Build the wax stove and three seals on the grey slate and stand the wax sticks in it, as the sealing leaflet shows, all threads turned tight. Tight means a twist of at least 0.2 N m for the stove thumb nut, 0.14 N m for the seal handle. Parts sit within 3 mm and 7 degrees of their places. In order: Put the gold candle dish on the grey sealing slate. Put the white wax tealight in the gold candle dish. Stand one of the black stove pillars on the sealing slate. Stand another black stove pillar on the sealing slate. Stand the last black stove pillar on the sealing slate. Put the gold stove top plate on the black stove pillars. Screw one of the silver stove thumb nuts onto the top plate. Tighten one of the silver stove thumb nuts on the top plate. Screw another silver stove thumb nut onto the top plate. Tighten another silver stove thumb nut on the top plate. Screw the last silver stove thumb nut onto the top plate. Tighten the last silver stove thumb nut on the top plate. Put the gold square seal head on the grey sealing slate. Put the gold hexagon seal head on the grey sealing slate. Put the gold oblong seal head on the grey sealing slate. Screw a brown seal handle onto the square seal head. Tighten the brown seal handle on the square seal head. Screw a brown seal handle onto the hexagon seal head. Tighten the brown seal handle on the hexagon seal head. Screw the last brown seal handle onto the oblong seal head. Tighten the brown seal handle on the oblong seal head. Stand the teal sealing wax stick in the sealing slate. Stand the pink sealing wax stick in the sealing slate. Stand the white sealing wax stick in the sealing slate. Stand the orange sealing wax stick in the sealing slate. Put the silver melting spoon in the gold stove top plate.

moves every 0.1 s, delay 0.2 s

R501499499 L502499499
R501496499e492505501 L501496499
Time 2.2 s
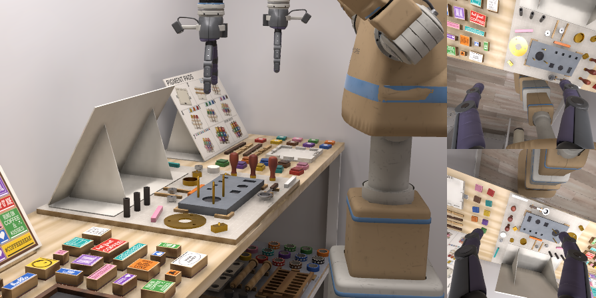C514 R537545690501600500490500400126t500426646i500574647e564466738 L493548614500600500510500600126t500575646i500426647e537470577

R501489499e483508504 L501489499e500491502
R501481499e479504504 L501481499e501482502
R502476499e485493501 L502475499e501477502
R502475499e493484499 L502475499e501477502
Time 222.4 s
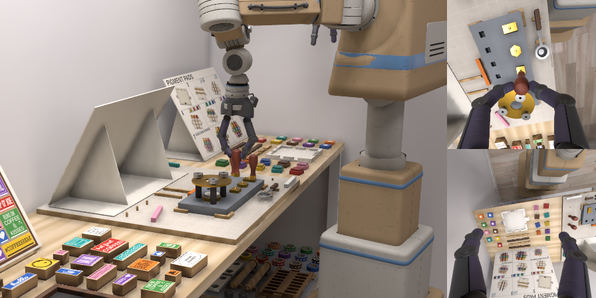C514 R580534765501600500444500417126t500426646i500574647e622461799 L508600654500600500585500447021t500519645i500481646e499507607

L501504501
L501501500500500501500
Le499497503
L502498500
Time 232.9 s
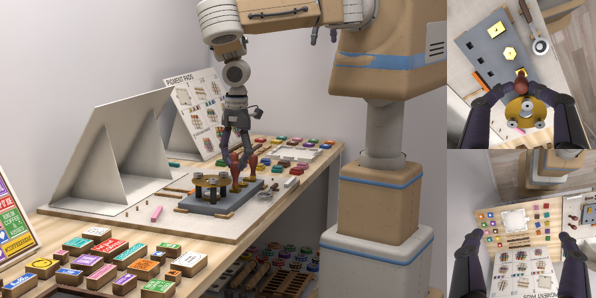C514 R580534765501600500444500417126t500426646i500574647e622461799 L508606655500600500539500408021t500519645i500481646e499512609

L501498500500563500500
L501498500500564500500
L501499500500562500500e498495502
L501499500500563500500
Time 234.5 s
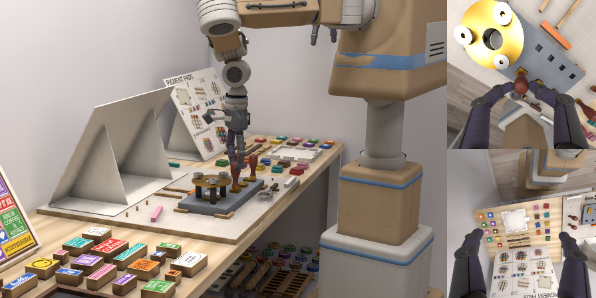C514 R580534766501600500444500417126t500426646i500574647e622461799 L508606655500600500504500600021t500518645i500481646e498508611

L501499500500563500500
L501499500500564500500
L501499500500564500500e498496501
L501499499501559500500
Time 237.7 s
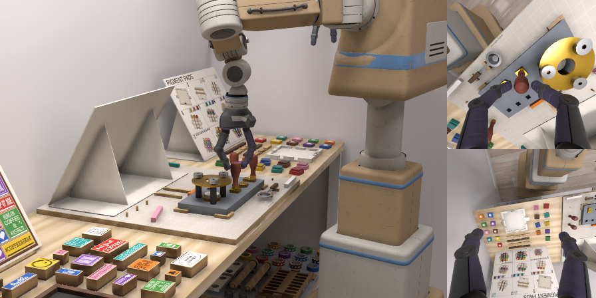C514 R580534766501600500444500417126t500426646i500574647e622461799 L508605655500600500434500425032t500525646i500476646e499511609

L502498500500438500500
L502499500500438500500
L501499500500439500500e500502502
L501499500500438500500
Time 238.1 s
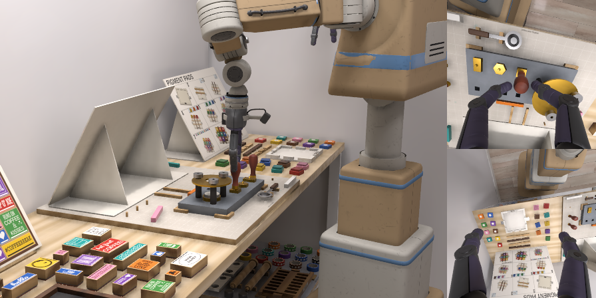C514 R580534766501600500444500417126t500426646i500574647e622461799 L509605655500600500516500401032t500525646i500476646e499512609

L501499500500437500500
L501500500500441500500e500502501
L501499500501463500500
L501498500501485500500
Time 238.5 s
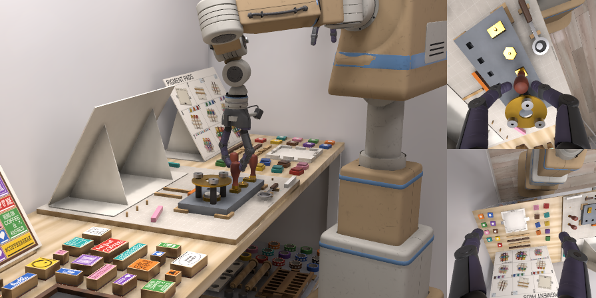C514 R580534766501600500444500417126t500426646i500574647e622461799 L508606655500600500580500441032t500525646i500476646e499513609

hold
hold
Lt500495500i500505500
hold
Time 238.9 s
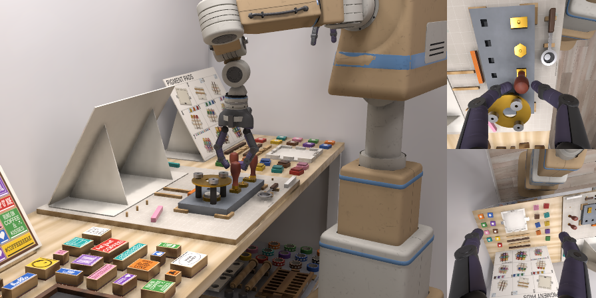C514 R580534765501600500444500417126t500426646i500574647e622461799 L508606655500600501592500460032t500525646i500476646e499512608

L502499500
Lt500501500i500505500
Lt500495499i500507498
Lt500490497i500514495
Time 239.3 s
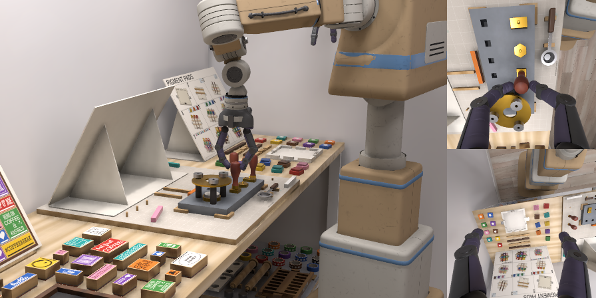C514 R580534766501600500444500417126t500426646i500574647e622461799 L509606655500600501592500460025t500521646i500480647e499513608

L501499500500504500500t500484494i500519492
L501499500500524500500
L501499500500547501500t500485495i500520492
L501498500500559501500t500486495e499497504
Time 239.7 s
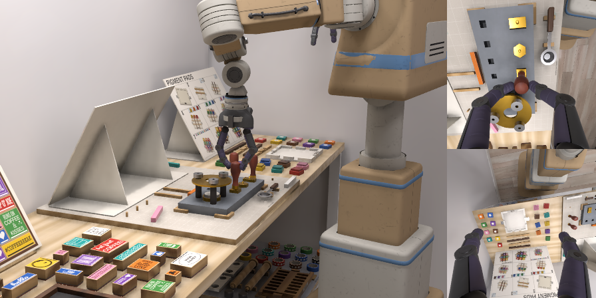C514 R580534765501600500444500417126t500426646i500574647e622461799 L508606655500600501581500441021t500519645i500481646e499513608

L501498500500564500500
L501499500500563500500
L501499500500563500500
L501498500500563501500e499497505
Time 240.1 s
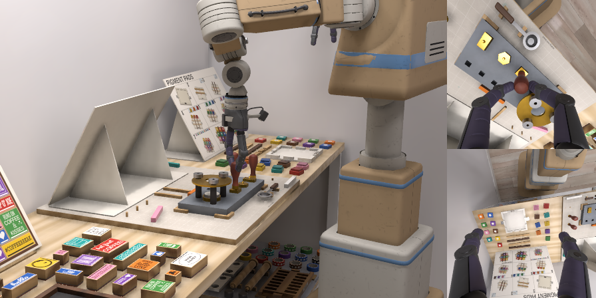C514 R580534766501600500444500417126t500426646i500574647e622461799 L508606655500600500516500401021t500519646i500481646e499512608

L501498500500563501500
L501499500500562500500
L501499500500564500500e499497504
L501499500500563500500
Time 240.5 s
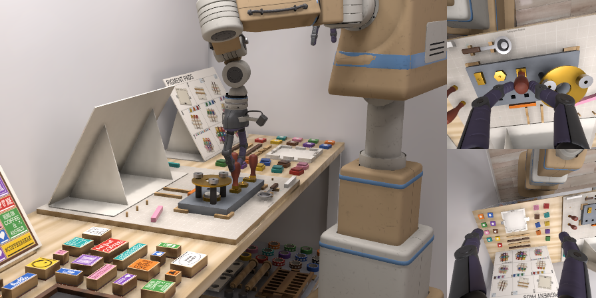C514 R580534766501600500444500417126t500426646i500574647e622461799 L508606655500600500426501433021t500519646i500481646e499511609

L501499500500564501500
L501499500500563501500
L501499500500563500500e499497505
L501499500500563500500
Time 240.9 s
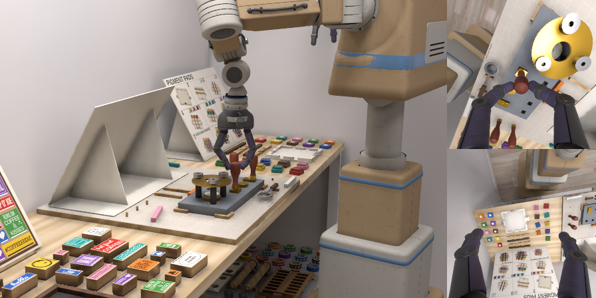C514 R580534766501600500444500417126t500426646i500574647e622461799 L508606655500600500401500516021t500519646i500481646e498510609

L501499500500564501500
L502499500500563501500e499497505
L502499500500562500500
L501499500500563500500
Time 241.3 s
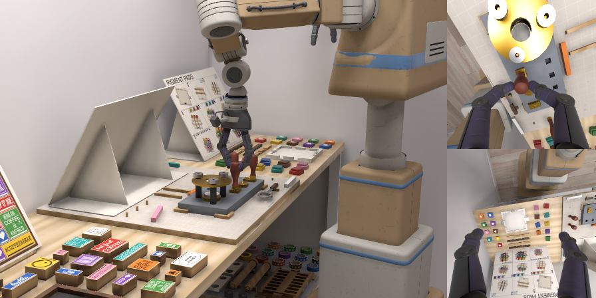C514 R580534766501600500444500417126t500426646i500574647e622461799 L508606655500600500442500581021t500519646i500481646e498509610

L501499500500564500500
L501499500500563500500e499497504
L501499500500563500500
L501499500500563500500
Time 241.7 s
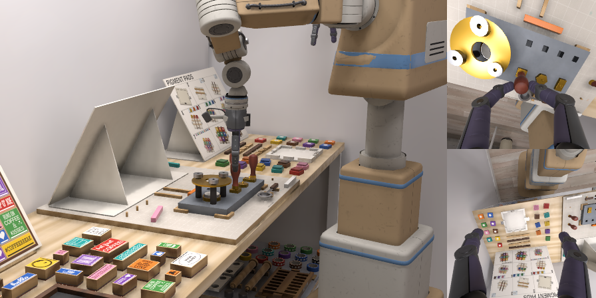C514 R580534766501600500444500417126t500426646i500574647e622461799 L508606655500600500537500593021t500519646i500481646e498507611

L501499500500564500500e498495502
L501499500500564500500
L501499500500559500500
L502499500500537500500
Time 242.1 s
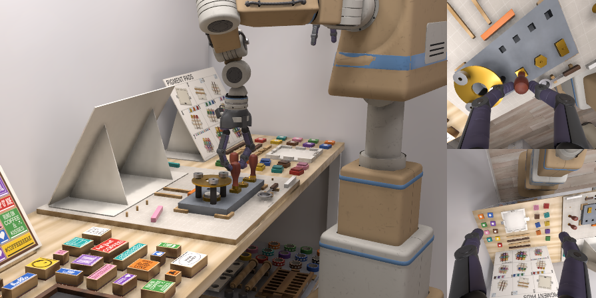C514 R580534766501600500444500417126t500426646i500574647e622462799 L508606655500600500596500528021t500519646i500481646e497506612

L501499500500515500500
hold
hold
Lt500489496i500516494
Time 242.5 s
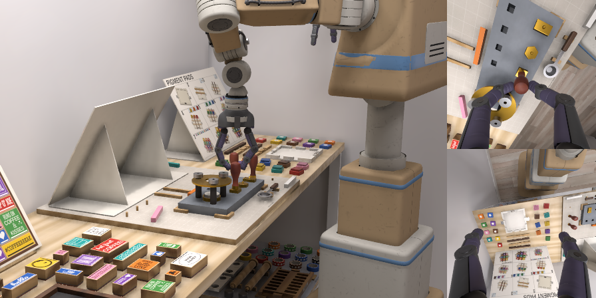C514 R580534766501600500444500417126t500426646i500574647e622462799 L508606655500600500600500506021t500519646i500481646e497506612

L501499500500498500500t500496499i500506499
L501499500500496500500t500501500i500499500
L502499499500491500500t500503500i500497500
L502498499500474500500t500504500i500496500
L501497500500456500500e500500500
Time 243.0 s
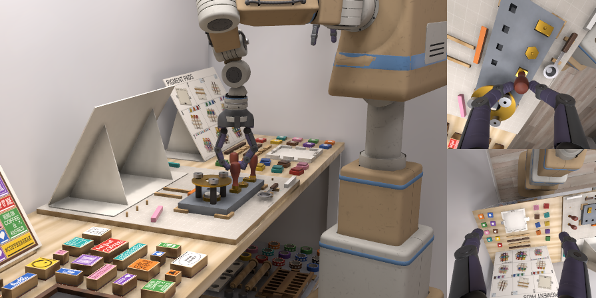C514 R580534766501600500444500417126t500426646i500574647e622462799 L509606654500600500599500516026t500522646i500479647e497506612

L501497500500446500500i500498500
L501498500500444501500
L501499500500443501500t500501500i500499500
L501498500500444500500e500500502
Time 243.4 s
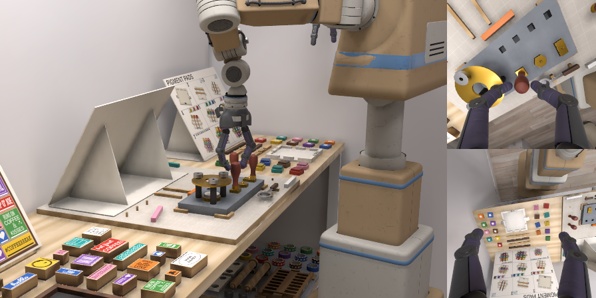C514 R580534766501600500444500417126t500426646i500574647e622461799 L508606654500600500561500579031t500524646i500477647e498507611

L502498500500443500500
L502498500500444500500
L501499500500444500500
L501500500500443500500
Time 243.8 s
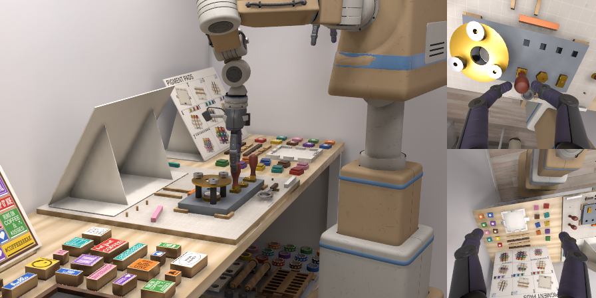C514 R580534766501600500444500417126t500426646i500574647e622461799 L508605655500600500484500599032t500525646i500476647e498507611

L501500500500444500500
L501500500500447500500e500501503
L501499500500467500500
L501498500500487500500
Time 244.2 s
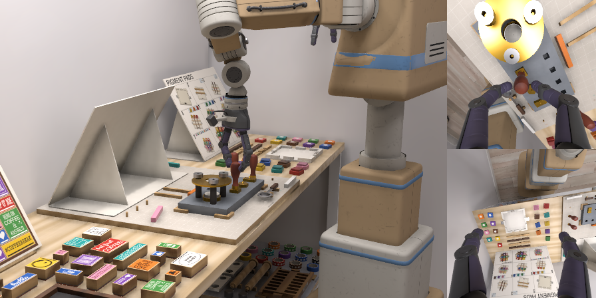C514 R580534765501600500444500417126t500426646i500574647e622461799 L508606654500600500425500566032t500525646i500476647e498509610

hold
hold
Lt500495500i500505500
hold
Lt500495500i500505500
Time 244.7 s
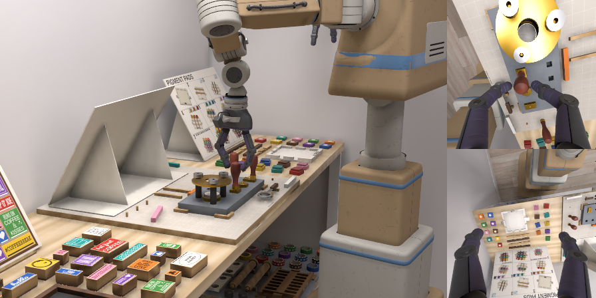C514 R580534765501600500444500417126t500426646i500574647e622461799 L508606655501600501418500557032t500525646i500476647e498508610

Lt500495500i500505500
Lt500494498i500509497
Lt500484493i500525489
Lt500475487i500538479
Lt500473486i500540477
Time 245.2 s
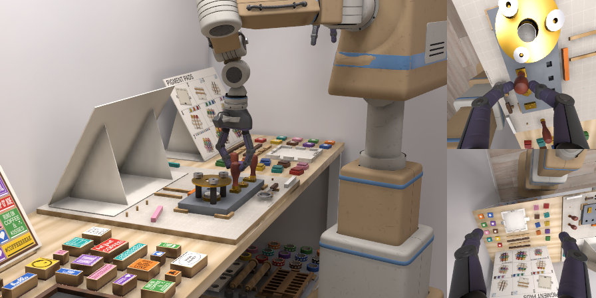C514 R580534766501600500444500417126t500426646i500574647e622461799 L508606655501600501418500557022t500519646i500481647e498508610

L501499501500503501500t500473486i500540476
L501499501500522501500
L501498500500543500500
L501498500500555500500
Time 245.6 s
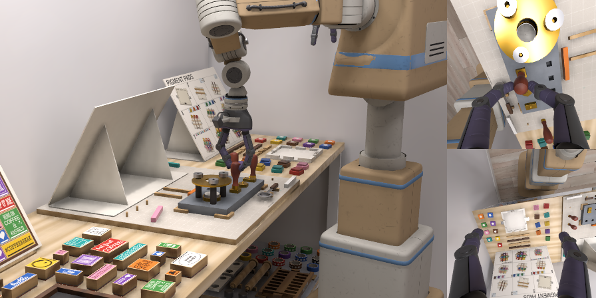C514 R580534765501600500444500417126t500426646i500574647e622461799 L508606655500600500431500573020t500518645i500481646e498509610

L501498500500555501500
L502499500500556501500e499496506
L502499500500556500500
L501498501500557500500
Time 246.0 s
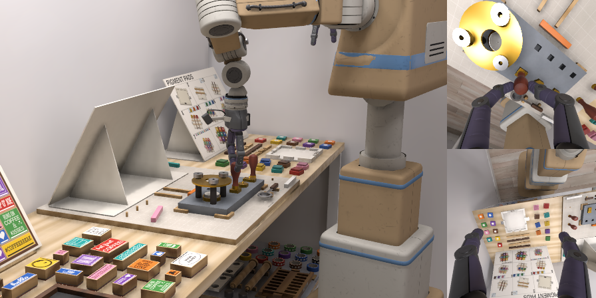C514 R580534765501600500444500417126t500426646i500574647e622461799 L508606655500600500505500600020t500518645i500481646e498508611

L501498500500552500500
L501499500500535500500
hold
hold
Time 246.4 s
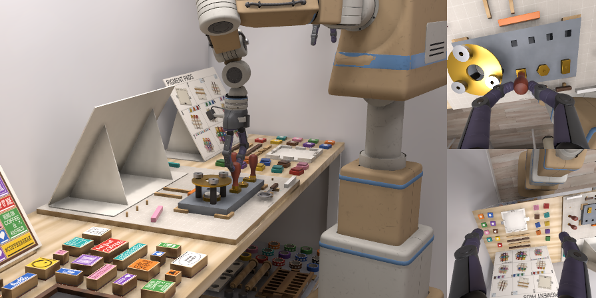C514 R580534766501600500444500417126t500426646i500574647e622461799 L508606655500600500558500581020t500518645i500481646e498507612

hold
L501498500500502500500t500486495i500522491
L501498500500503500500t500499500i500501500
Lt500502500i500498500
L502496500t500504500i500496500
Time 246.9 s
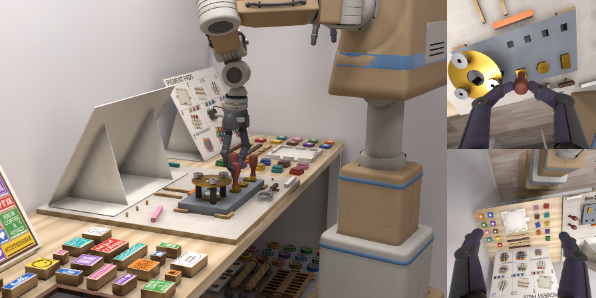C514 R580534766501600500444500417126t500426646i500574647e622461799 L508606655500600500561500579021t500518645i500481646e498507612

L502489500t500507500i500494500
L501482500500499500500t500508500i500494500
L501478501500497500500t500505500
L502478503500494500500i500498500
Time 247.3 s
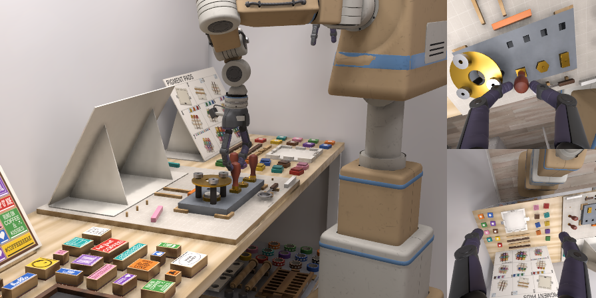C514 R580534766501600500444500417126t500426646i500574647e622461799 L508603655500600500562500579032t500524646i500476647e498505611

L505483511500484500500e497487511
L507490521500473500500
L509496531500460500500
L512500538500451500500
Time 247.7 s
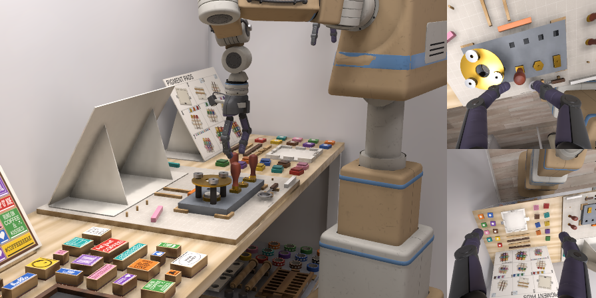C514 R580534765501600500444500417126t500426646i500574647e622461799 L510596659500600500543500590038t500528646i500473647e497500614

L513502541500447500500
L513503541500446500500
L513503540500446500500e501506544
L512503540500446500500e504506543
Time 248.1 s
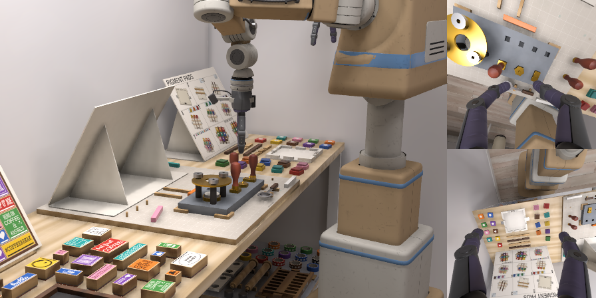C514 R580534766501600500444500417126t500426646i500574647e622461799 L514597675500600500472500596038t500528646i500473647e495503633

L512503541500445500500e506508543
L513503541500445500500e509506542
Re499498500 L512504539501448501500e511502539
L510504536501451501500e512504534
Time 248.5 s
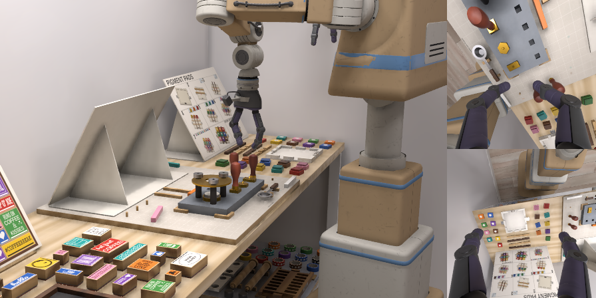C514 R580534766501600500444500417126t500426646i500574647e622462799 L519599692501600499413501550038t500528646i500473647e498505650

L509506529501460500500
L507509521500470500500
L504511511501482500500
L502512504501492500500
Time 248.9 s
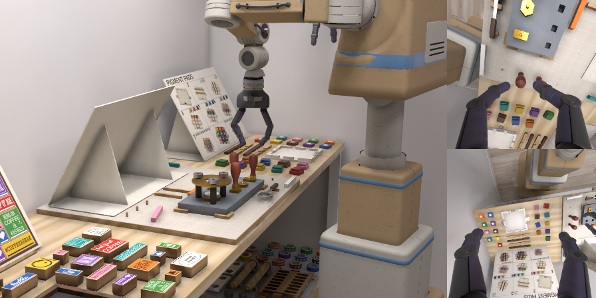C514 R580534766501600500444500417126t500426646i500574647e622461799 L522601704500600500400500499038t500528646i500473647e503508662

L501510500
L501508499
hold
L501500499500500501500
